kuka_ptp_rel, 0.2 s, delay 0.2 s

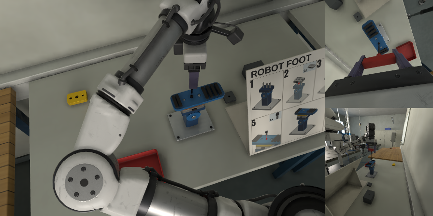R joints -47 107 65 112 -116 -105 54, 631 -94 293, 0 0 -100, -81 59 0, 75. Torso joints 605. Base. Camera 330 163 785, 45 -23 -86, -57 -82 -8

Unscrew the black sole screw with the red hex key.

PTP_REL {A1 0.12, A2 -0.07, A3 -0.16, A4 -0.05, A5 0.00, A6 -0.31, A7 23.59}
GRIP(65.6)
